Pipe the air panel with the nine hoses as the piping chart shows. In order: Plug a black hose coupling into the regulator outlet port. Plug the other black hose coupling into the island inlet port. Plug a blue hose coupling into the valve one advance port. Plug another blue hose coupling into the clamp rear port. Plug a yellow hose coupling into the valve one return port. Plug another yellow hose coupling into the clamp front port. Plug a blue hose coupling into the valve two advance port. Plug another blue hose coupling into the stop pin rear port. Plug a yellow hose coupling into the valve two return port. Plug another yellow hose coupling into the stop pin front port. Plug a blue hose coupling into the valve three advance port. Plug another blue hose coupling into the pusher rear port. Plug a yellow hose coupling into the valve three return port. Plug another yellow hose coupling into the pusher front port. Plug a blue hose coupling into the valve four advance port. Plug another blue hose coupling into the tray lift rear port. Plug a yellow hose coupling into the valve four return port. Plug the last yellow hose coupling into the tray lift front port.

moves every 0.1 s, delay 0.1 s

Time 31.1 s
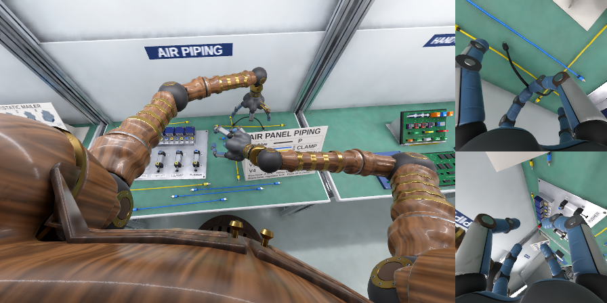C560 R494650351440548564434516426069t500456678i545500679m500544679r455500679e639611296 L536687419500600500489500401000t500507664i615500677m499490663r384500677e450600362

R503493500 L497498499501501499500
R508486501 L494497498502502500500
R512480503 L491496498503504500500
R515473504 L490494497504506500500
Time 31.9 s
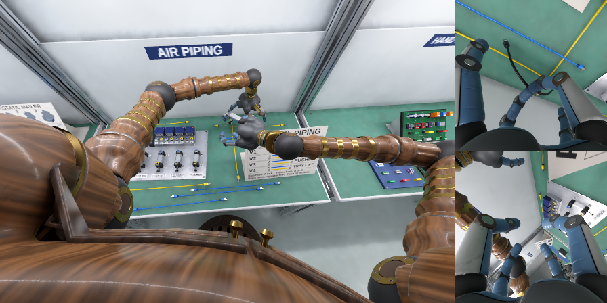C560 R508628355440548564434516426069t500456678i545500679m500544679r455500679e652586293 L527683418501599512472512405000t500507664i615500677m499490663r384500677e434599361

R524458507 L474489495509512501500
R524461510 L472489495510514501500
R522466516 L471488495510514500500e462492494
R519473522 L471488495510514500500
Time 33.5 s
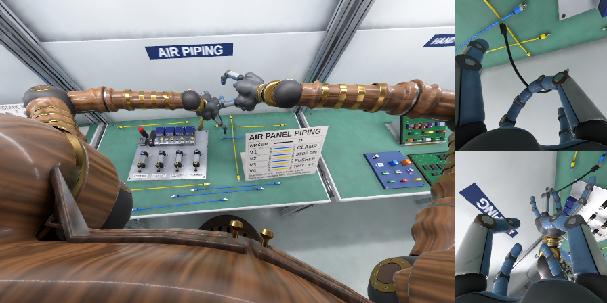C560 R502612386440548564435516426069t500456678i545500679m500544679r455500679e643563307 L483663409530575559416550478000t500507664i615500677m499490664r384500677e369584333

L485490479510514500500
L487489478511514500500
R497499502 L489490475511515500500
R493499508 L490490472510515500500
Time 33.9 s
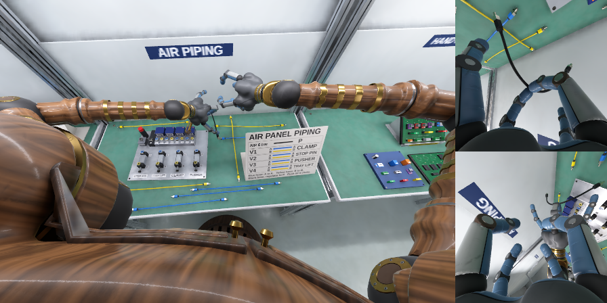C560 R501612387440548564434516426069t500456678i545500679m500544679r455500679e641564309 L476658399544564562414551509000t500507664i615500677m498490664r384500677e354581315

R487499515 L491491472510514500500
R482499520 L491491472510514500500
R479499522 L492491474510513500500
R480499521 L493492476509512500500
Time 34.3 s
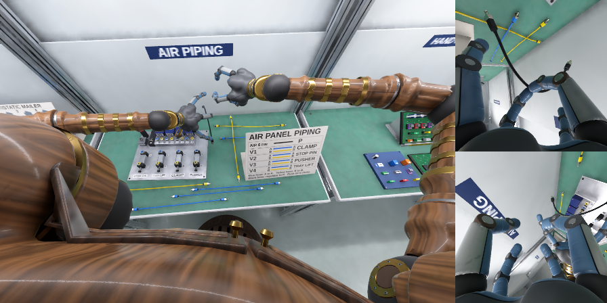C560 R494613396440548564435516426069t500456678i545500679m500544679r455500679e633563316 L473654387557555561418546534000t500507664i615500677m498490664r384500677e346579299

R486499515 L495493479507511500500
R492498509 L496493482506509500500
R497498504 L496495485505508500500
L497496488505507500500
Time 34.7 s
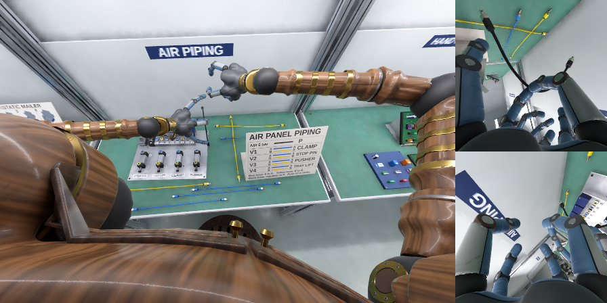C560 R489612401440548564435516426069t500456678i545500679m500544679r455500679e628563320 L471651379565550557424542550000t500507664i615500677m498490664r384500677e342576290

L498496491503505500500
R501500498 L499497493502503500500
hold
L500499498
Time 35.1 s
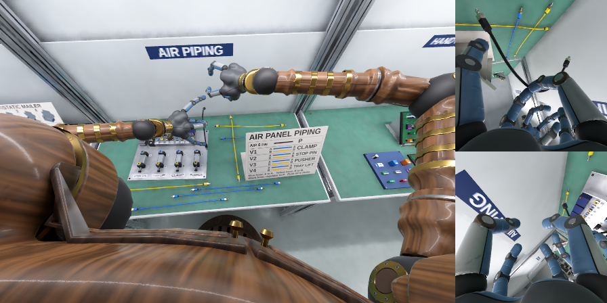C560 R489613401440548564434516426069t500456678i545500679m500544679r455500679e628563320 L470650377568548556427540555000t500507664i615500677m498490664r384500677e341575287

hold
hold
hold
hold
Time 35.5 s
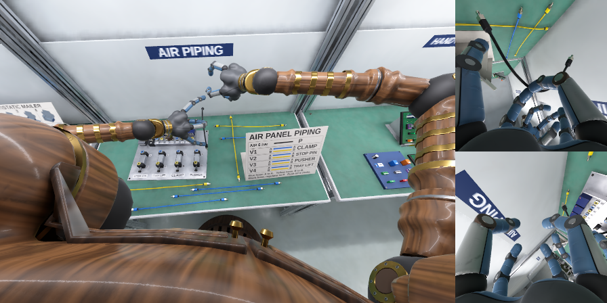C560 R489613401440548564434516426069t500456678i545500679m500544679r455500679e628563320 L470650377568548556427540555000t500507664i615500677m498490664r384500677e341575287

R502498498 L502499499
hold
R502499498 L502499498
hold
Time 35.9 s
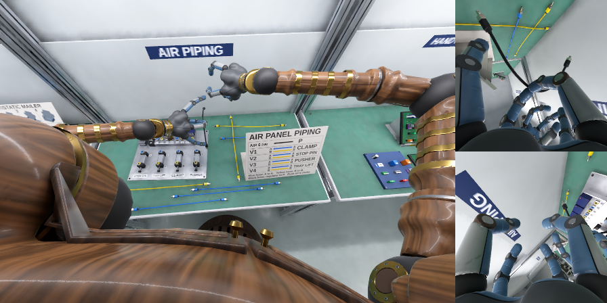C560 R489612401440548564434516426069t500456678i545500679m500544679r455500679e628563320 L471650377568548556427540555000t500507664i615500677m498490664r384500677e341575287

hold
hold
hold
R501499498 B500502501
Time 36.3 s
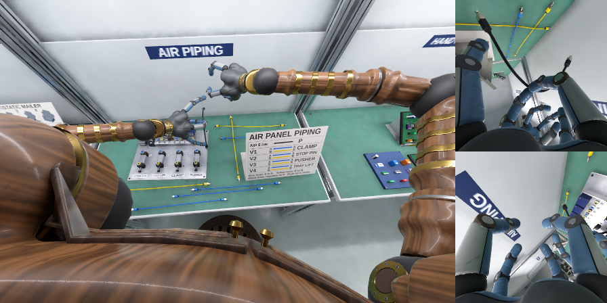C560 R489612401440548564434516426069t500456678i545500679m500544679r455500679e628563320 L471650376568548556427540555000t500507664i615500677m498490664r384500677e341576287

B498508505
B496518511
B494527516
B492535521
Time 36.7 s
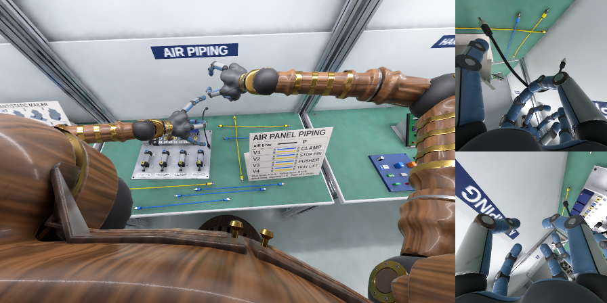C560 R488612401440548564435516426069t500456678i545500679m500544679r455500679e626563320 L470650376568548556426539555000t500507664i615500677m498490664r384500677e339576287

B490542526
B488548529
B487551531
B487553533
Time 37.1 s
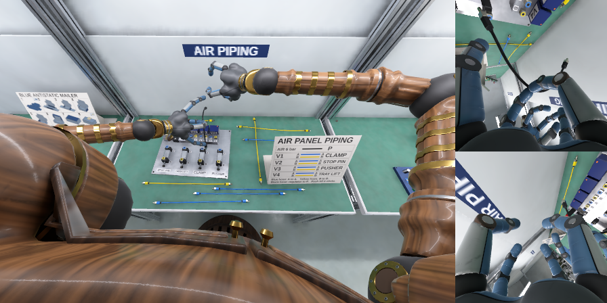C560 R489612401440548564435516426069t500456678i545500679m500544679r455500679e632563318 L470650376568548556427540555000t500507664i615500677m498490664r384500677e344575288

B487554534
B487554533
B488551531
B489547529
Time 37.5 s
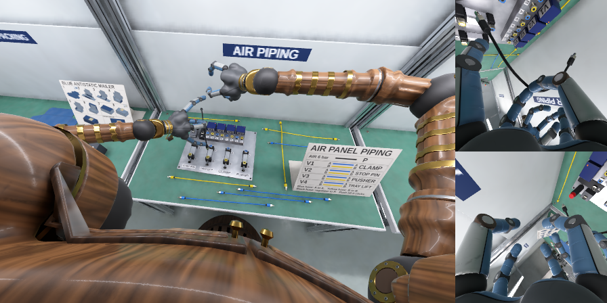C560 R489612401440548564435516426069t500456678i545500679m500544679r455500679e629563319 L471650376568547556427540555000t500507664i615500677m498490664r384500677e341575287

B490541526
B491535522
B494527517
B496518511
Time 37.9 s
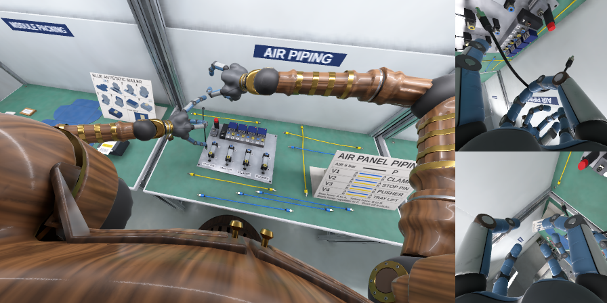C560 R490612401440548564434517426069t500456678i545500679m500544679r455500679e630563319 L472650376568547556427540556000t500507664i615500677m498490664r384500677e342576288

B498508505
hold
hold
hold
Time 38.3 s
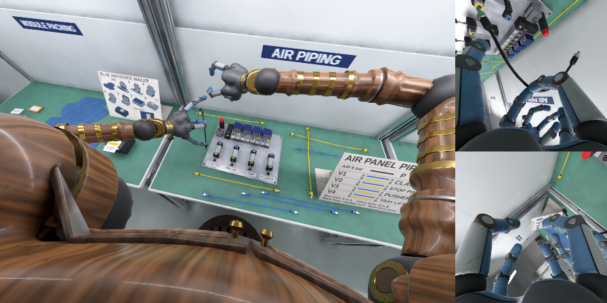C560 R490612401440548564434516426069t500456678i545500679m500544679r455500679e629563319 L471650376568548556427540556000t500507664i615500677m498490664r384500677e341576288

hold
hold
hold
hold
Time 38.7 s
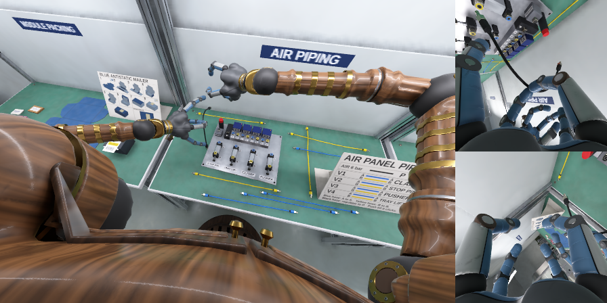C560 R489612401440548564435516426069t500456678i545500679m500544679r455500679e628563320 L471650376568548556427540555000t500507664i615500677m498490664r384500677e341576287

hold
hold
hold
hold
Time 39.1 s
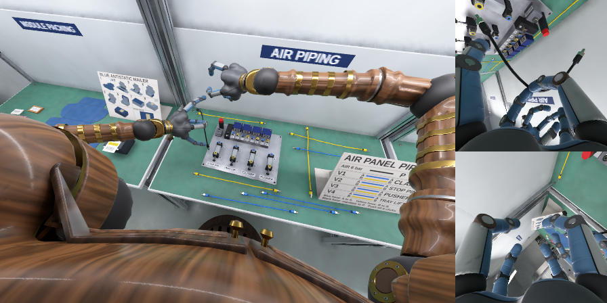C560 R489612401440548564434516426069t500456678i545500679m500544679r455500679e628563320 L471650376568548556427540555000t500507664i615500677m498490664r384500677e341576287

hold
R504503495 L501502499
R509508492 L503505499
R512516490 L505506499
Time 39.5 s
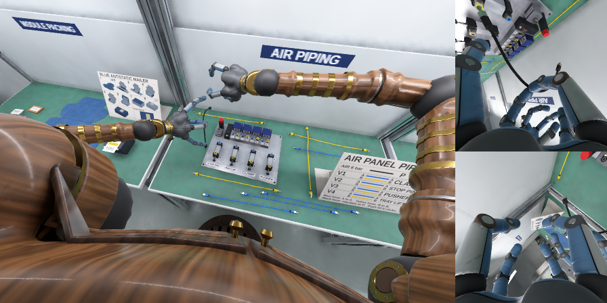C560 R491614400440548564435516426069t500456678i545500679m500544679r455500679e630565318 L471652377568548556427540555000t500507664i615500677m498490664r384500677e341577288

R514524488 L504506500
R515534486 L503506500501501500500
R517541485500501500500 L503506499
R515546486 L504506499
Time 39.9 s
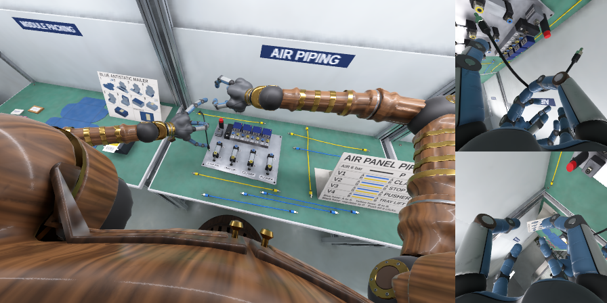C560 R496626395440548564434516426069t500456678i545500679m500544679r455500679e634574315 L472655377569547555427539556000t500507664i615500677m498490664r384500677e342580288

R513549488 L504506499
R510551492 L503506499
R505551497 L503505499
R498545505500501500500 L502503499500501500500
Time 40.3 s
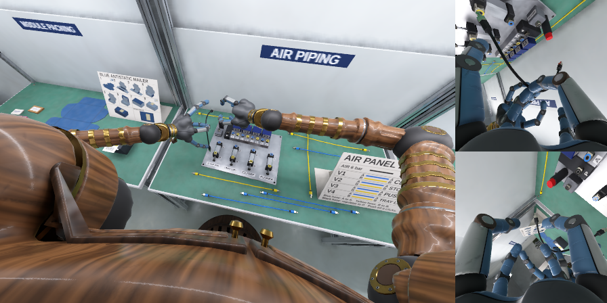C560 R501651392440548564434516427069t500456678i545500679m500544679r455500679e637598306 L473658377569547555427539556000t500507664i615500677m498490664r384500677e342584289

R491536512
R486526516 L501499499
R485517517
R488508514
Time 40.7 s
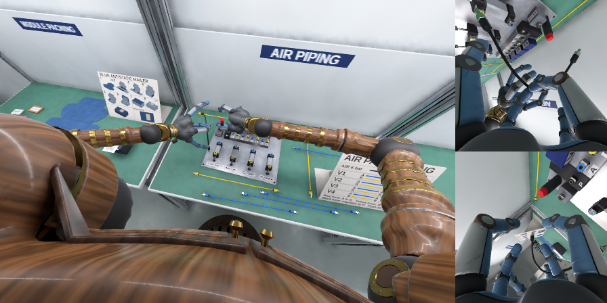C560 R495664399441548565434516427069t500456678i545500679m500544679r455500679e629607308 L474658377569547555428540557000t500507664i615500677m498490664r384500677e343584290

R492501510
R496498504
hold
hold
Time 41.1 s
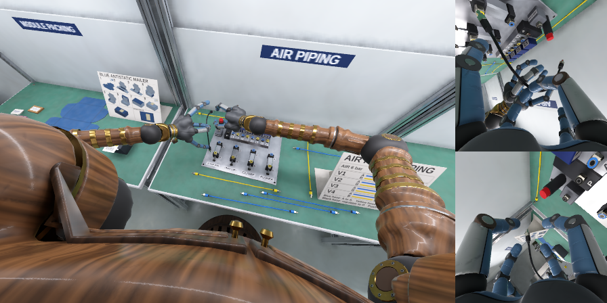C560 R493665402441548565433516427069t500456678i545500679m500544679r455500679e626607311 L474658377569547555428540557000t500507664i615500677m498490664r384500677e343584290

hold
hold
R499499499 L500499499
L499499499
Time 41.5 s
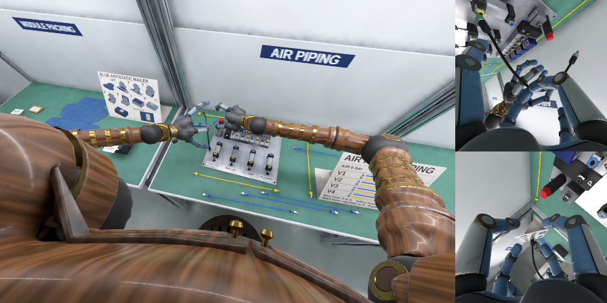C560 R493665402441548565433516427069t500456678i545500679m500544679r455500679e626608311 L474658377569547555428540557000t500507664i615500677m498490664r384500677e343584290

R500499499
hold
hold
hold
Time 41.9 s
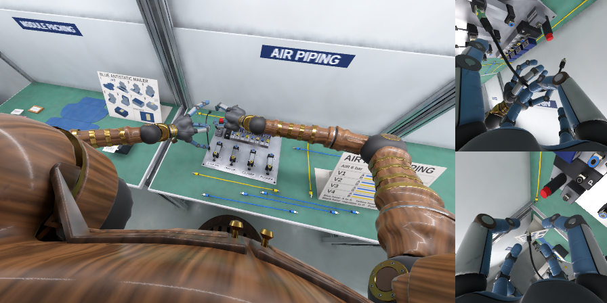C560 R493665402441548565433516427069t500456678i545500679m500544679r455500679e625608311 L473658377569547555428540557000t500507664i615500677m498490664r384500677e343584289

hold
hold
hold
hold
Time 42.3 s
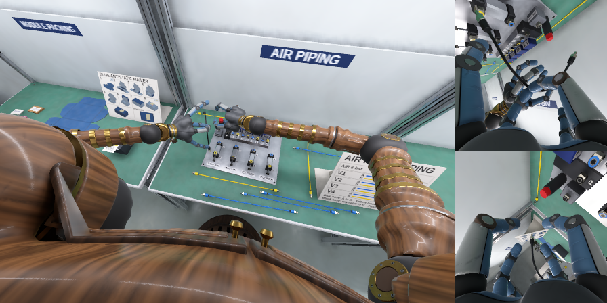C560 R493665402441548565433516427069t500456678i545500679m500544679r455500679e625608311 L473658377569547555428540557000t500507664i615500677m498490664r384500677e343584289

hold
hold
hold
R488498502502494500500i499500500m500499500r501500500
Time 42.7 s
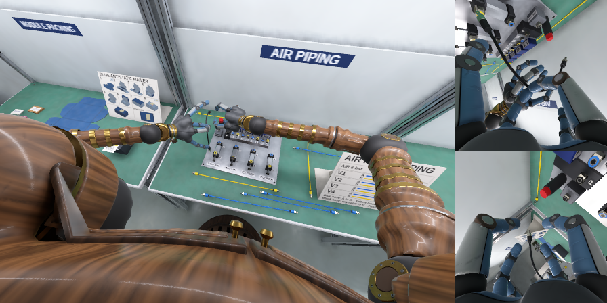C560 R493665402441548565433516427069t500456678i545500679m500544679r455500679e625608311 L473658377569547555428540557000t500507664i615500677m498490664r384500677e343584289

R475497505503488500500t500504500i495500500m500495500r505500500
R471497507502485500500
R472498506502485500500t500504500i495500500m500495500r505500500
R473498506503487500500t500504500i496500500m500496500r504500500
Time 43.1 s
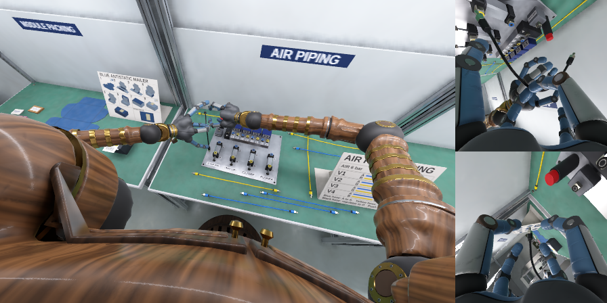C560 R480664404429546553449519416061t500459678i540500679m500540679r460500679e617597320 L473658377569547555428540557000t500507664i615500677m498490664r384500677e343584289

R475499505502489500500t500500501i499500500m500499500r501500500
R480500505501493500500t500506498i490500496m500490496r510500496
R485503504t500501500i498500500m500499500r501500500
R492503501t500505498i493500498m500493498r507500498
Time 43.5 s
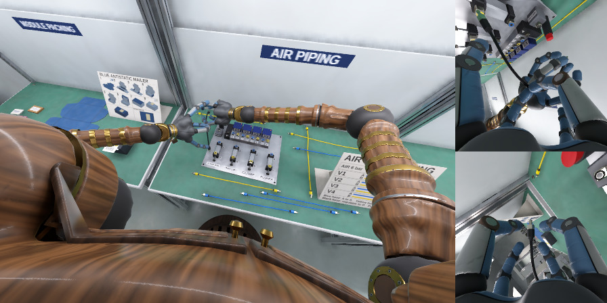C560 R470665407424545546459521411050t500464678i533500677m500533677r466500677e608592327 L474658377569547555428540557000t500507664i615500677m498490664r384500677e343584289

Rt500510496i487500495m500487495r513500495
Rt500500501i500500501m500500501r500500501
Ri507500503m500507503r493500503
hold
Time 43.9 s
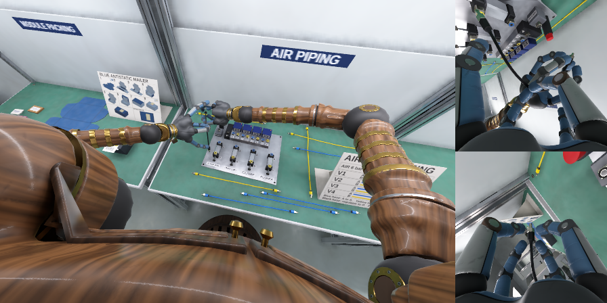C560 R470666407424545546459521411046t500466678i531500677m500531677r469500677e607593327 L474658377569547555428540557000t500507664i615500677m498490664r384500677e343584289

Rt500501501i499500502m500499502r501500502
Rt500508500i490500500m500490500r510500500
Rt500512500i488500500m500488500r512500500
Rt500512500i487500500m500487500r513500500
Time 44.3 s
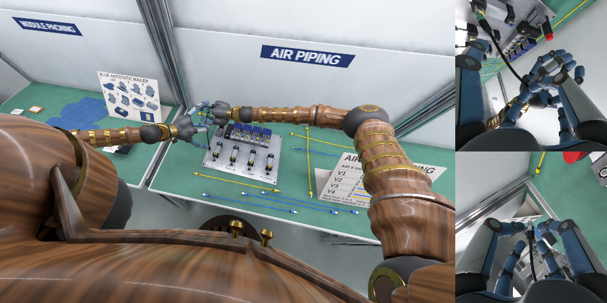C560 R470666407424545546459521411040t500469679i529500679m500529679r471500679e607593327 L474658377569547555428540557000t500507664i615500677m498490664r384500677e343584289

Rt500512500i488500500m500488500r512500500
Rt500507500i494500499m500493499r507500499
Rt500507497i490500495m500490495r510500495
Rt500513493i481500489m500481489r519500489
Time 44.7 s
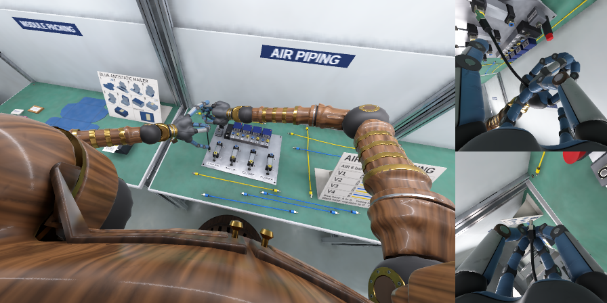C560 R470666407424545546459521411013t500483678i516500678m500516678r484500678e607593327 L474658377569547555428540557000t500507664i615500677m498490664r384500677e343584289

Rt500500501i501500501m500501501r499500501
Rt500500503i502500504m500502504r498500504
Rt500501499i497500499m500497499r503500499
Rt500500501i501500501m500501501r499500501
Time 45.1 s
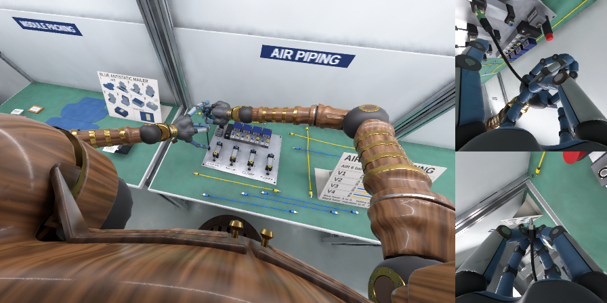C560 R470666407424545546459521411007t500486678i513500678m500513678r487500678e607593327 L474658377569547555428540557000t500507664i615500677m498490664r384500677e343584289

Rt500503499i496500498m500496498r504500498
Rt500509496i489500494m500489494r511500494
Rt500500501i501500501m500501501r499500501
Rt500504498i495500497m500495497r505500497
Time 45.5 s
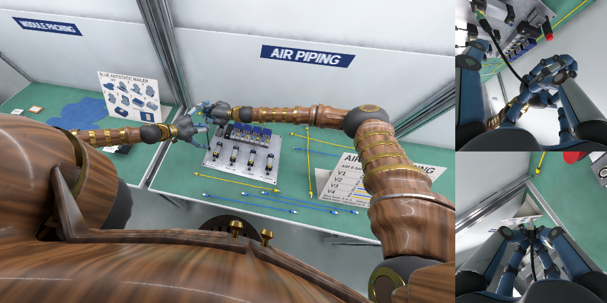C560 R470666407424545546459521411003t500488678i511500677m500511677r489500677e607593327 L474658377569547555428540557000t500507664i615500677m498490664r384500677e343584289

Rt500508495i489500493m500489493r511500493
Rt500508495i489500494m500489494r511500494
Rt500506497i492500496m500492496r508500496
Ri492500496m500492496r508500496
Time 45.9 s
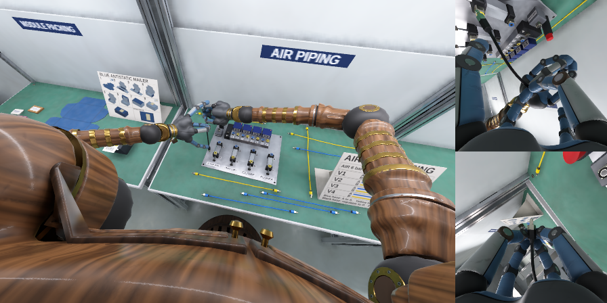C560 R470666407424545546459521411003t500489678i511500677m500511677r489500677e607593327 L474658377569547555428540557000t500507664i615500677m498490664r384500677e343584289

hold
Rt500505497i493500496m500493496r507500496
Rt500503498i495500497m500495497r505500497
Rt500492500i507500500m500507500r493500500
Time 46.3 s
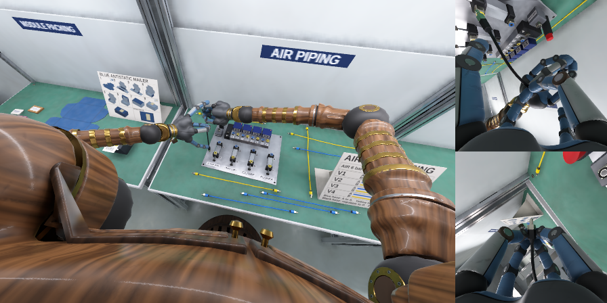C560 R470666407424545546459521411003t500489678i511500677m500511677r489500677e607593327 L474658377569547555428540557000t500507664i615500677m498490664r384500677e343584289

Rt500482501i520500501m500520501r480500501
Rt500478501i525500502m500525502r475500502
Rt500482501
hold
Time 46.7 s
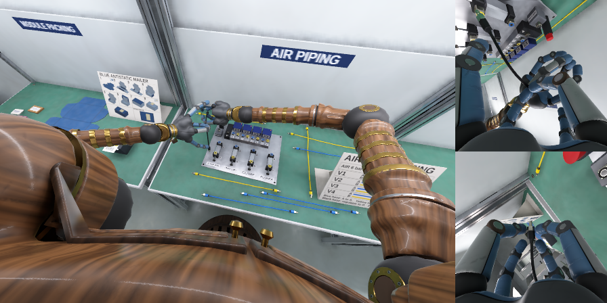C560 R470666407424545546459521411047t500467679i533500678m500533678r467500678e607593327 L474658377569547555428540557000t500507664i615500677m498490664r384500677e343584289

hold
hold
hold
hold
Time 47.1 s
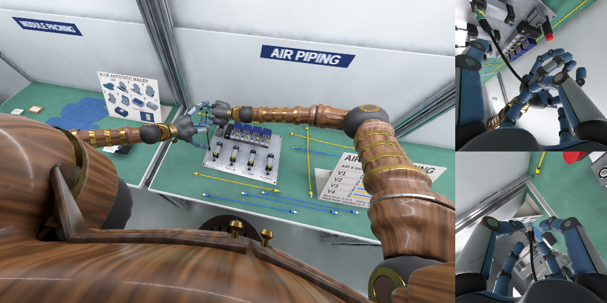C560 R470666407424545546459521411054t500463679i537500679m500537679r463500679e607593327 L474658377569547555428540557000t500507664i615500677m498490664r384500677e343584289

hold
hold
hold
R503498498
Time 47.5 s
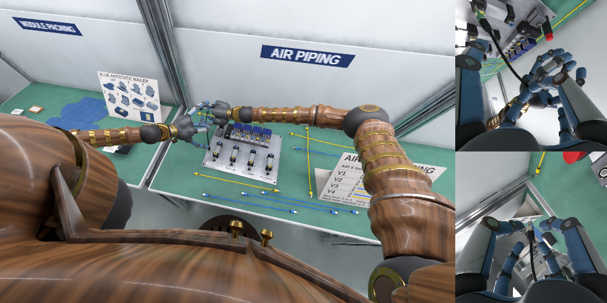C560 R470666407424545546459521411054t500463679i537500679m500537679r463500679e607593327 L474658377569547555428540557000t500507664i615500677m498490664r384500677e343584289

R506497497
R508496496
R508496496
R509496496
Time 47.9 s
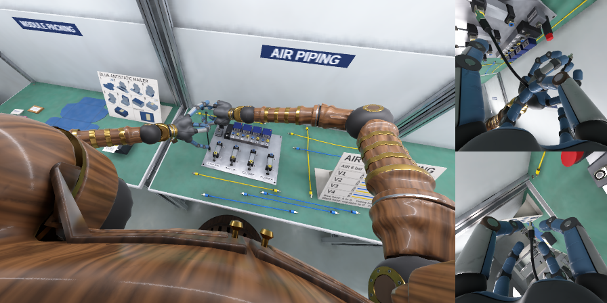C560 R472665406424545546459521411054t500463679i537500679m500537679r463500679e610592326 L474658377569547555428540557000t500507664i615500677m498490664r384500677e343584289

R509496496
R509496496
R508496496
R509496496
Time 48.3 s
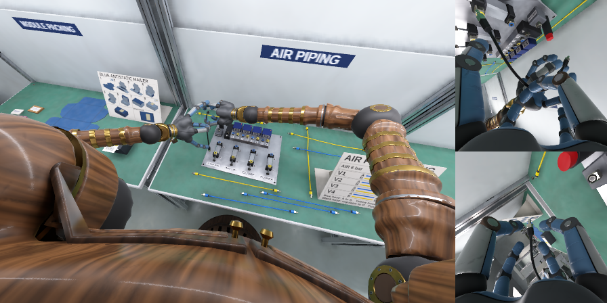C560 R476663405424545546459521411054t500463679i537500679m500537679r463500679e614591324 L474658377569547555428540557000t500507664i615500677m498490664r384500677e343584289

R508496496
R506497497
R504498497
hold
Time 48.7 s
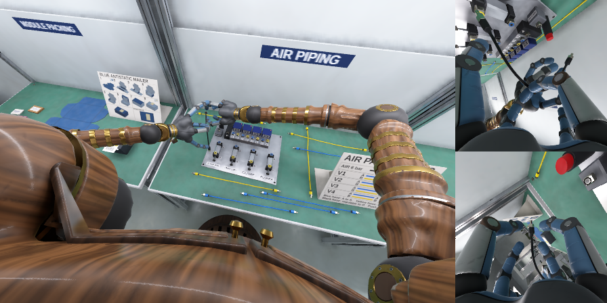C560 R478662404424545546459521411054t500463679i537500679m500537679r463500679e616589324 L473658377569547555428540557000t500507664i615500677m498490664r384500677e343584289

hold
R501499499
hold
hold
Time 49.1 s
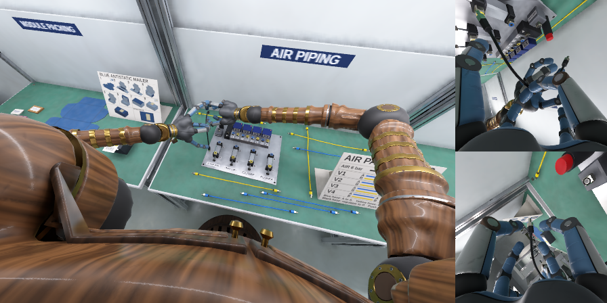C560 R479662404424545546459521411054t500463679i537500679m500537679r463500679e616589324 L474658377569547555428540557000t500507664i615500677m498490664r384500677e343584289

hold
hold
hold
R497502498501506503500
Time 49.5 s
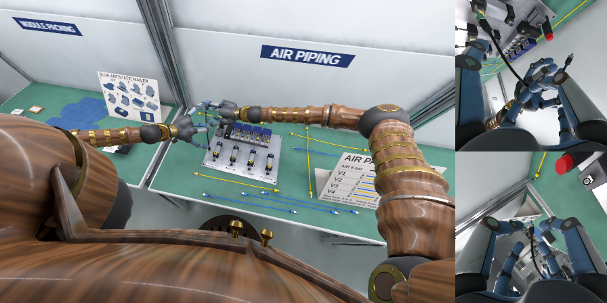C560 R479662404424545546459521411054t500463679i537500679m500537679r463500679e616589324 L474658377569547555428540557000t500507664i615500677m498490664r384500677e343584289

R493504498503512505500e499556481
R492505499503514506500
R491503501503513505500
R490504504502508503500
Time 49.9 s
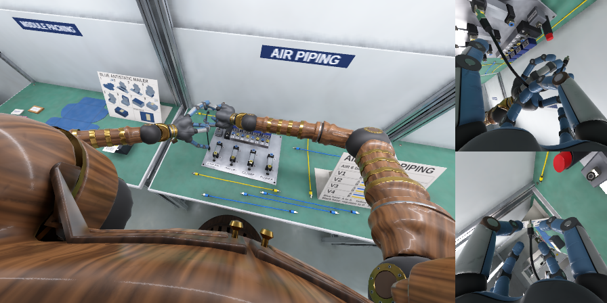C560 R475664405430538561442520421055t500463679i537500679m500537679r463500679e614613315 L473658377569547555428540557000t500507664i615500677m498490664r384500677e343584289

R488504506
R492503504
hold
hold
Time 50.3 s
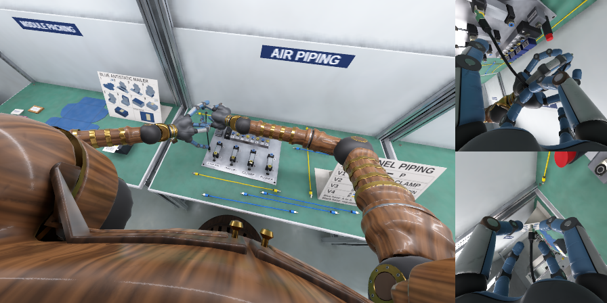C560 R472666407431537563440520423055t500463679i537500679m500537679r463500679e611617315 L474658377569547555428540557000t500507664i615500677m498490664r384500677e343584289

hold
R501499499
hold
R500499499t500502500i498500500m500498500r502500500
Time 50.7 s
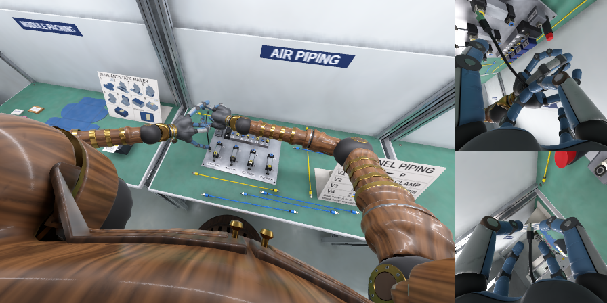C560 R472666407431537563440520423055t500463679i537500679m500537679r463500679e610617315 L474658377569547555428540557000t500507664i615500677m498490664r384500677e343584289

Rt500508500i492500500m500492500r508500500
Rt500512500i488500500m500488500r512500500
Rt500512500i487500500m500487500r513500500
Rt500513500i487500500m500487500r513500500
